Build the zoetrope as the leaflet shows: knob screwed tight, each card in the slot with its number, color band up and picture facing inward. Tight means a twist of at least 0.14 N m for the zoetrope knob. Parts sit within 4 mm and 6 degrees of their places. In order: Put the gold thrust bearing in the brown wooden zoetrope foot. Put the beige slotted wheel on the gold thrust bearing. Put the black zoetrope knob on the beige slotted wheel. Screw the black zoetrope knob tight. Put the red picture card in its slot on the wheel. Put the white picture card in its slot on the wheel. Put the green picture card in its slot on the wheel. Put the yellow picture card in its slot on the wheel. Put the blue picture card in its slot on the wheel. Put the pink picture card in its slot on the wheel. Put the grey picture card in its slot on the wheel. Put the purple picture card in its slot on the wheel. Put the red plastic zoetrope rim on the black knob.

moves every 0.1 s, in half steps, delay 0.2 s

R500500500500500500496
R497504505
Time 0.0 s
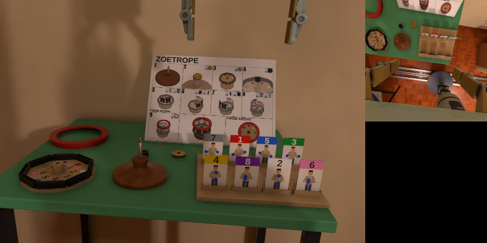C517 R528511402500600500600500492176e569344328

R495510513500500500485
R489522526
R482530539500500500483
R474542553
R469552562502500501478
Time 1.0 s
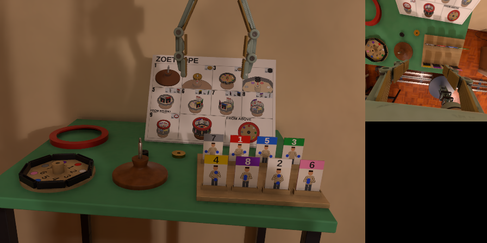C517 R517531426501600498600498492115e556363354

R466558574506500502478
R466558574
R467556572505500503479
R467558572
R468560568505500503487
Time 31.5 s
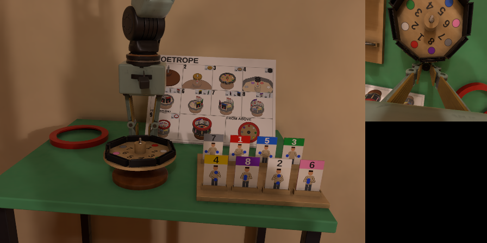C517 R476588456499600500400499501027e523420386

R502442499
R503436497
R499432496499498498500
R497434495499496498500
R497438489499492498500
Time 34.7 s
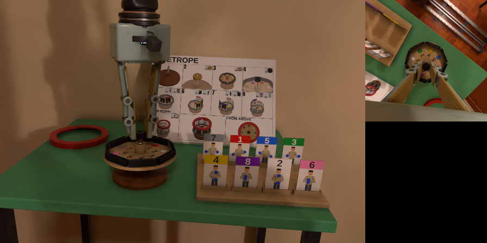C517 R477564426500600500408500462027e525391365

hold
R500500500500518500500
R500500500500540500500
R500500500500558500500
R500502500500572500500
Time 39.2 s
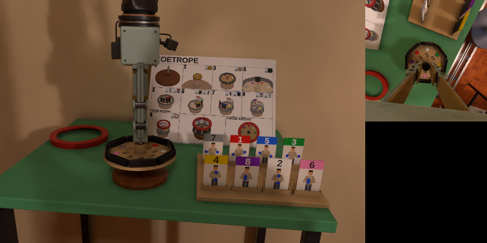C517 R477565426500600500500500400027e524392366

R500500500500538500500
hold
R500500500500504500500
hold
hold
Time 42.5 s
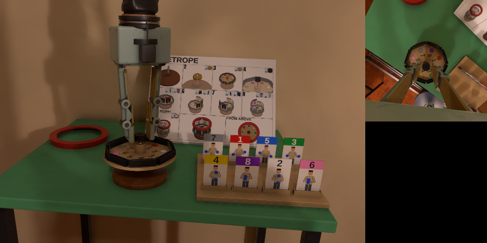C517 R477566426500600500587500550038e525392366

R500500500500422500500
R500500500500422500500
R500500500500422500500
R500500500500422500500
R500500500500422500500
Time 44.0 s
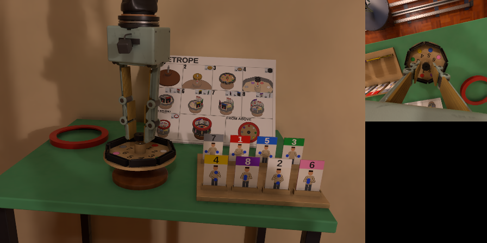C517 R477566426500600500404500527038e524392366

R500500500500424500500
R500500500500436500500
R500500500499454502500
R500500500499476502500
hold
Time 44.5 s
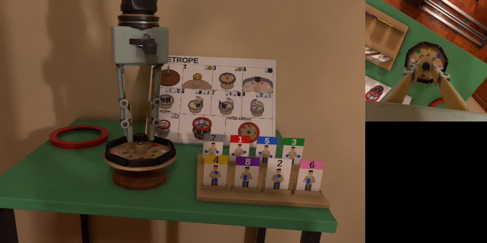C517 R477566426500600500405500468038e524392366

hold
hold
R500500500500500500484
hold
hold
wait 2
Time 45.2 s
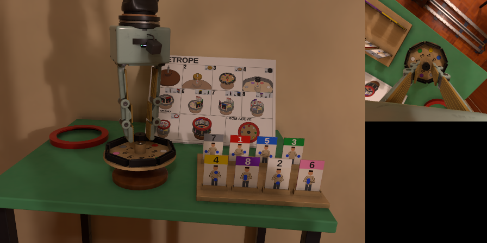C517 R477566426500600500408500461033e525392366

hold
hold
hold
R500500500500520500500
R500500500500540500500
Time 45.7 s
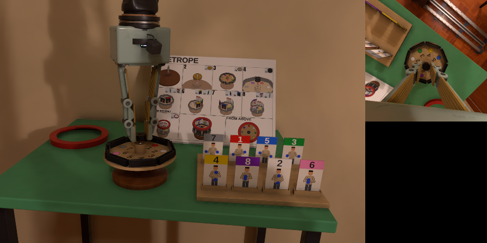C517 R477566426500600500408500462027e525392366

R501500498500558500500
R501500498500572500500
R500500500500580500500
R500500500500580500500
R500500500500578500500
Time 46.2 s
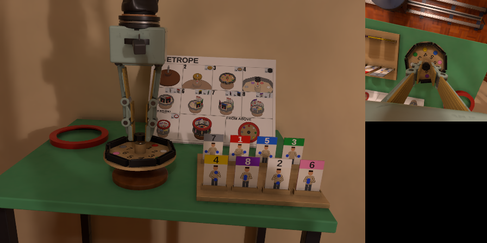C517 R477566426500600500401500510027e525392366

R500502500500580500500
R500502500500580500500
R500502500500578500500
R500502500500578500500
R500502500500580500500
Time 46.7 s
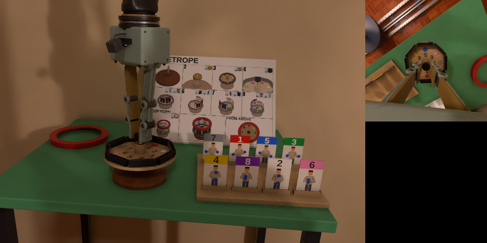C517 R477566426500600500435500576027e524392366

R500502500500580500500
R500502500500580500500
R500502500500580500500
R500504500500578500500
R500504500500578500500
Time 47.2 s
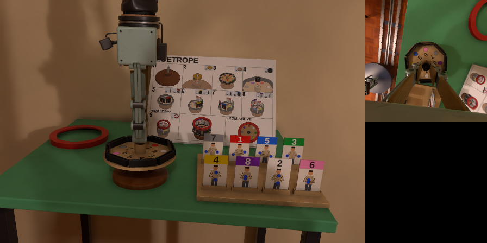C517 R477566426500600500514500599027e524392365

R500502500500580500500
R500504500500580500500
R500504500500578500500
R500504500500570500500
R500504500500556500500
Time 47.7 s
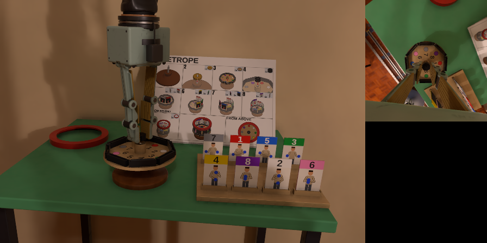C517 R477566426500600500578500563027e524392366

R500504500500534500500
hold
R500504500500502500500
hold
hold
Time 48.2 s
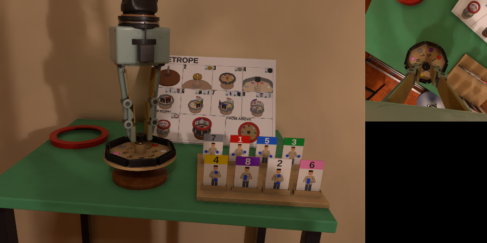C517 R477566426500600500592500538027e524392366

R500504500500510500500
R500504500500528500500
R500504500500548500500
R500504500500566500500
R500504500500576500500
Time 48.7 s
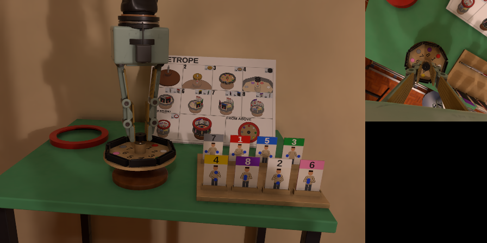C517 R477566426500600500597500524027e524392366

R500502500500580500500
R500502500500580500500
R500502500500580500500
R500502500500582500500
R500502500500582500500
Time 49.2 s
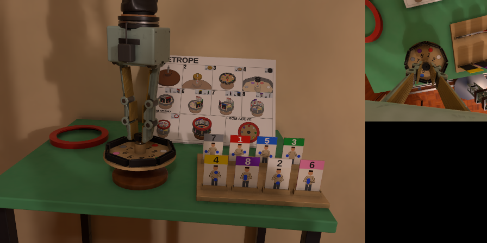C517 R477566426500600500584500446027e524392366

R500502500500580500500
R500502500500580500500
R500502500500580500500
R500502500500580500500
R500502500500580500500
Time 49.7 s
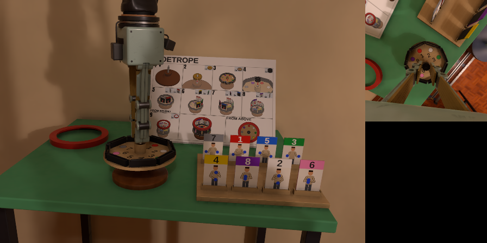C517 R477566426500600500522500402027e524392366

R500502500500572500500
R500502500500558500500
R500502500500538500500
R500502500500516500500
hold
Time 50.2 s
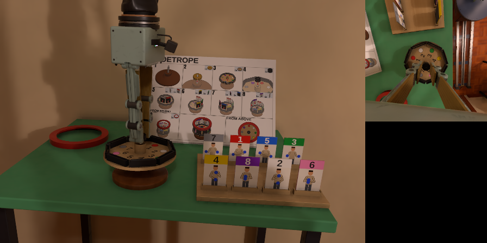C517 R477566426500600500463500407027e524392366

hold
R500502500500500500515
R500502500500500500510
hold
hold
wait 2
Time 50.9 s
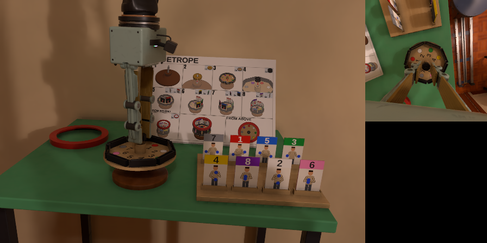C517 R477566426500600500461500408037e524392366

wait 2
R500500500500478500500
R500500500500454500500
R500500500500436500500
R500500500500426500500
R500500500500422500500
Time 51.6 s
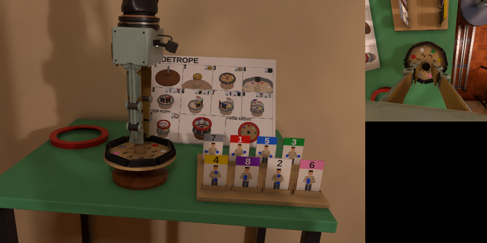C517 R477566426500600500483500401037e524392366

R500500500500422500500
R500500500500422500500
R502500501500422500500
R502500501500422500500
R500500500500422500500
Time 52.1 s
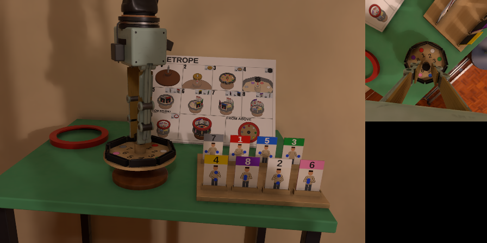C517 R477566426500600500561500421037e524392366

R500500500500420500500
R500500500500420500500
R500500500500422500500
R500500500500422500500
R500500500500422500500
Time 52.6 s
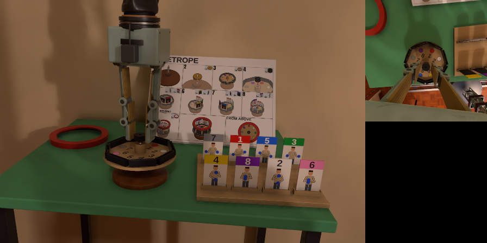C517 R477566427500600500599500484037e524392366

R500498500500422500500
R500498500500422500500
R500500500500422500500
R500502500500422500500
R500500500500422500500
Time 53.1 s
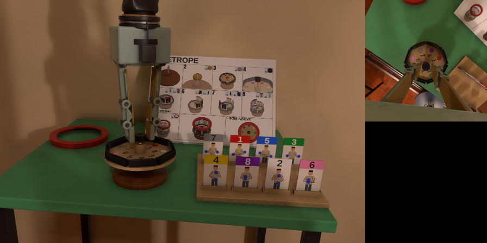C517 R477566427500600500587500550037e525392366

R500500500500420500500
R500500500500420500500
R500500500500422500500
R500500500500422500500
R500500500500422500500
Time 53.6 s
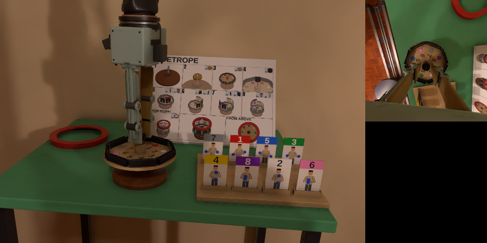C517 R477566426500600500522500598037e524392366

R500500500500422500500
R500500500500422500500
R500500500500420500500
R500500500500420500500
R500498500500422500500
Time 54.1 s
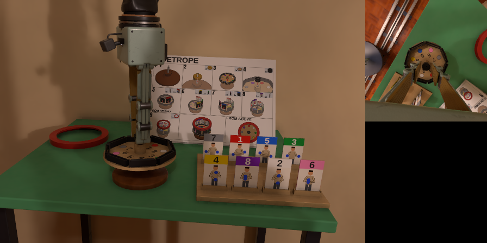C517 R477566426500600500448500586037e524392366

R500500500500422500500
R500500500500422500500
R500500500500422500500
R500500500500422500500
R500500500500422500500
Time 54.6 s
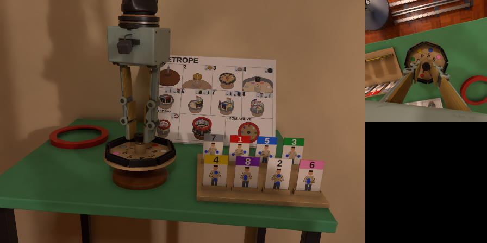C517 R477566426500600500406500534037e524392366

R500500500500424500500
R500500500500436500500
R500502500500452500500
R500502500499476502500
R500500500499494502500
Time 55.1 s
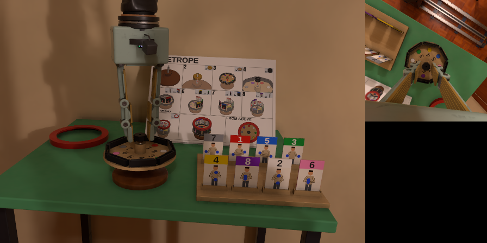C517 R477566426500600500407500464037e524392366

R500498500500500500500
hold
hold
R500500500500502500488
hold
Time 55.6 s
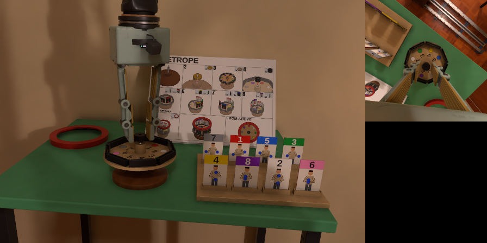C517 R477566426500600500408500461037e524392366

R500500500500500500500
hold
hold
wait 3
R500502500500518500500
R500502500500540500500
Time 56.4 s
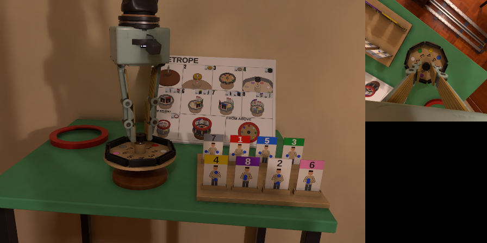C517 R477566426500600500408500462027e524392366

R500502500500560500500
R500502500500574500500
R500502500500578500500
R500502500500578500500
R500502500500580500500
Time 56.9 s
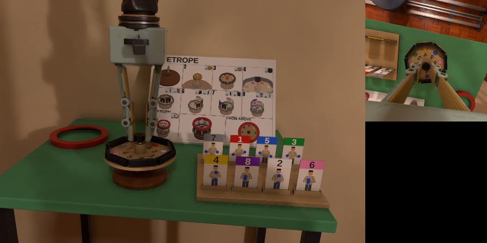C517 R477566426500600500401500511027e524392366

R500502500500580500500
R500502500500580500500
R500502500500580500500
R500502500500580500500
R500502500500578500500
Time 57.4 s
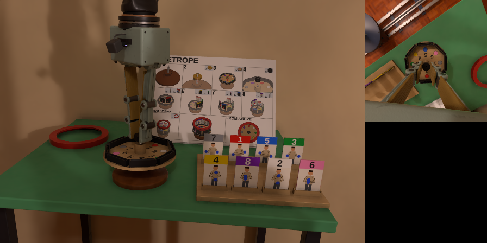C517 R477566426500600500442500581027e524392366

R500502500500578500500
R500502500500580500500
R500502500500580500500
R500502500500580500500
R502502501500580500500
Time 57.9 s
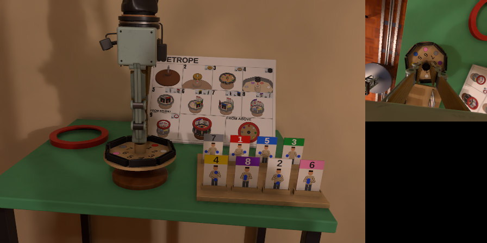C517 R477566426500600500506500600027e524392366

R502502501500578500500
R502502501500578500500
R500502500500580500500
R500502500500570500500
R500502500500554500500
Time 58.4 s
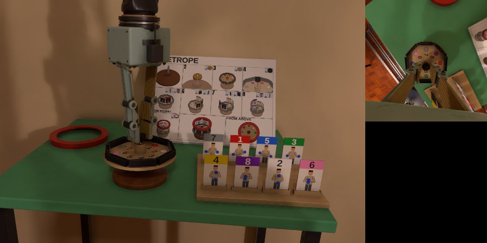C517 R477566426500600500578500562027e524392366

R500502500500534500500
R500502500500514500500
hold
hold
R502502501500516500500
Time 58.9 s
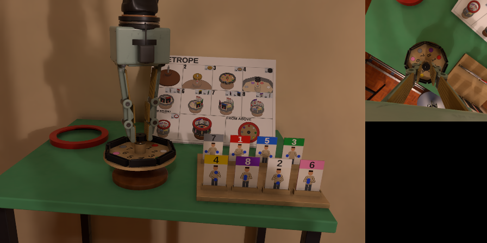C517 R477566426500600500593500538027e524392366

R502502501500536500500
R502502501500556500500
R500502500500572500500
R500502500500580500500
R500502500500582500500
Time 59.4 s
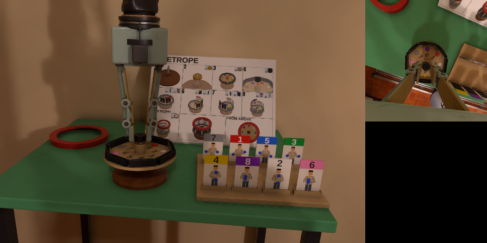C517 R477566426500600500600500498027e524392366

R502502501500582500500
R502502501500580500500
R502502501500580500500
R500502500500580500500
R500502500500580500500
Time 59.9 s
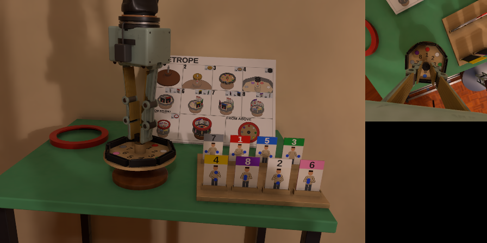C517 R477566426500600500570500429027e524392366

R500502500500580500500
R502502501500582500500
R502502501500582500500
R502502499500578500500
R501502498500566500500
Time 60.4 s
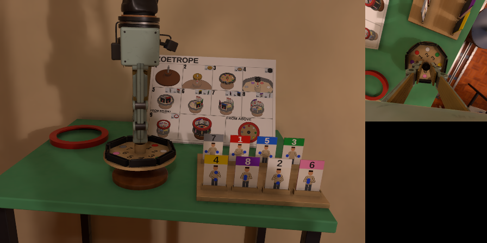C517 R477566426500600500500500400027e524392366

R501502498500550500500
R502502501500528500500
hold
hold
R501502498500500500509
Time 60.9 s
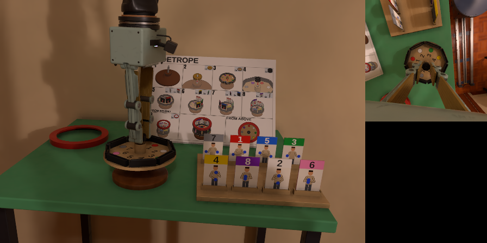C517 R477566426500600500462500408027e524392366

hold
hold
hold
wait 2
R500500500500478500500
R500500500500454500500
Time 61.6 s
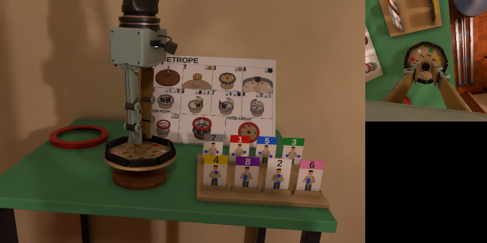C517 R477566426500600500461500408036e524392366

R500500500500438500500
R500500500500426500500
R500500500500422500500
R500500500500422500500
R500500500500422500500
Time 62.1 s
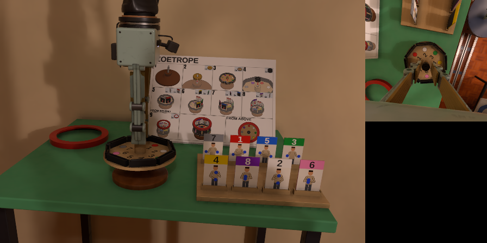C517 R477566426500600500505500400036e524392366

R499500502500422500500
R499500502500420500500
R500500500501420498500
R500500500501422498500
R500500500500422500500
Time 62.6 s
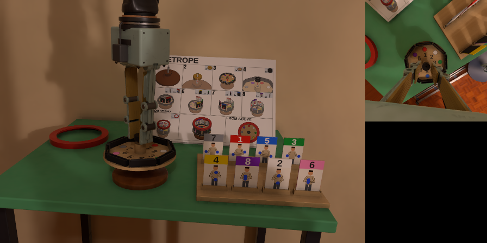C517 R477566426499600500572500431036e524392366

R502500501500422500500
R500500500500422500500
R500500500500422500500
R500500500500422500500
R500500500500422500500
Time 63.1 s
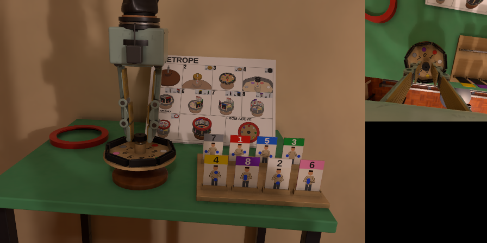C517 R477566426500600500600500507036e524392366

R500500500500422500500
R500500500500422500500
R500500500500420500500
R500500500500420500500
R500500500500422500500
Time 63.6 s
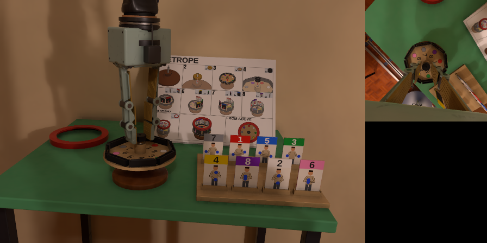C517 R477566426500600500568500573036e524392366

R500500500500422500500
R500500500500422500500
R500500500500422500500
R500498500500422500500
R500500500500422500500
